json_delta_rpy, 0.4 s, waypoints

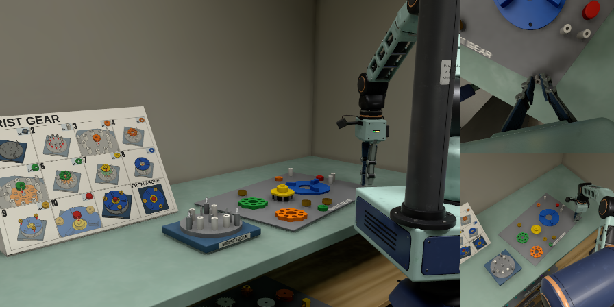R 596 -77 41, 0 0 -100, 100 -5 0, 17. Base. Camera -691 492 386, 97 -12 -19, -12 -99 0

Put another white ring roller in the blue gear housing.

{"arm": {"position": {"x": 0.6, "y": 0.5, "z": 3.5}, "grip": 0.08}, "base": {"forward": -0.2, "left": 0.0, "turn_left": 0.0}}
